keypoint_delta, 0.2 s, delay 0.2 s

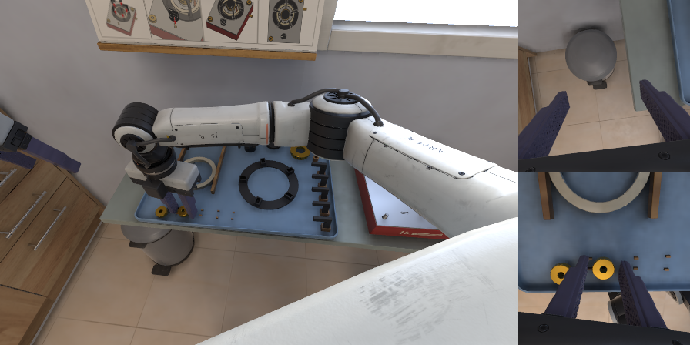R -185 496 273, 0 100 0, 97 0 -26, 40. L -447 374 316, 3 95 31, 99 0 -10, 93. Base. Head -20 52. Camera 518, 0 79 62, 100 0 0

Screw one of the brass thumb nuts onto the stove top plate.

R500500500508500498492500502 L500500500 B500500500 E500500
